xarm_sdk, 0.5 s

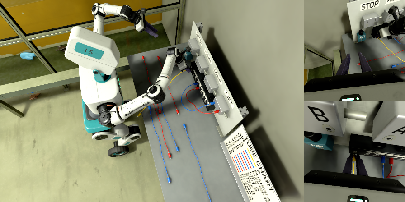R 637 41 933, 50 0 -87, 1 -100 1, 14. L 460 280 1100, 67 -10 -74, -15 -99 0, 34. Base. Camera 226 -708 2109, 8 44 -90, 97 -24 -3
right.set_servo_cartesian([636.6, 41.2, 933.2, 179.5, -29.9, 1.1])
right.set_gripper_position(93)
left.set_servo_cartesian([459.5, 279.6, 1099.5, 180.0, -42.3, -8.4])
left.set_gripper_position(226)
base.move(0.0, 0.0, 0.0)

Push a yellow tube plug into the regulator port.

right.set_servo_cartesian([640.8, 39.9, 932.8, 180.0, -32.1, 0.8])
right.set_gripper_position(3)
left.set_servo_cartesian([462.1, 280.0, 1097.9, 179.9, -42.1, -8.3])
base.move(0.4, 0.1, 0.0)
